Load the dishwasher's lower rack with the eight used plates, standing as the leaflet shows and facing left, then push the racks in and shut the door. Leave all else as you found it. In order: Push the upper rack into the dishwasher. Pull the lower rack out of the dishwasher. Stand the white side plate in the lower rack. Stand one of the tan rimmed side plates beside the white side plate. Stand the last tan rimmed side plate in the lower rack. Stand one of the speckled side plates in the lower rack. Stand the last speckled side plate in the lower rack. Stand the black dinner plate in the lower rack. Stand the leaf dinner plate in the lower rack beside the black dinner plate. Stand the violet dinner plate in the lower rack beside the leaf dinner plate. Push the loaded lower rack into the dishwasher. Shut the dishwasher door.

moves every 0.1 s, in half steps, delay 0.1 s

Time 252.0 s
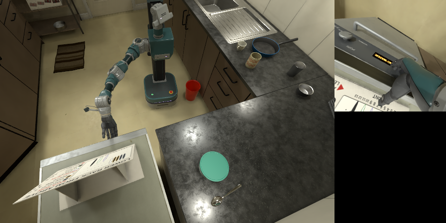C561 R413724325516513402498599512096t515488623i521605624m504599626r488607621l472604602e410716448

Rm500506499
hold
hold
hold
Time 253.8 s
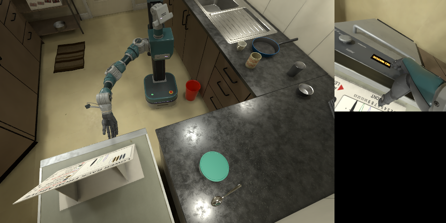C561 R412724333515512402498599512096t515488623i521605624m504605625r488607621l472604602e403720451

R499498594
R500498600
R499498604
R498498596
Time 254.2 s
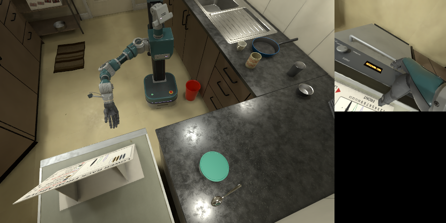C561 R412724352515512402498599512096t515488623i521605624m504606625r488607621l472604602e387726464

R499498561
R502498524
hold
hold
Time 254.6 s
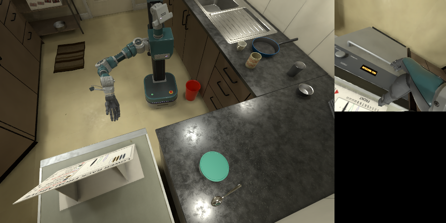C561 R411724363515512402498599512096t515488623i521605624m504606625r488607621l472604602e378727474

hold
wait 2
R500498500
hold
hold
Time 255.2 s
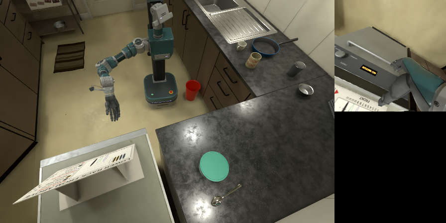C561 R411723362515512402498599512096t515488623i521605624m504606625r488607621l472604602e378727474

hold
hold
hold
hold
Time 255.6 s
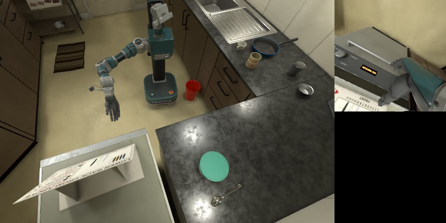C561 R411723362515512402498599512096t515488623i521605624m504606625r488607621l472604602e378727474

hold
hold
hold
hold
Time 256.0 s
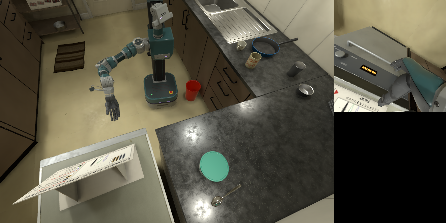C561 R411723362515512402498599512096t515488623i521605624m504606625r488607621l472604602e378727474

done
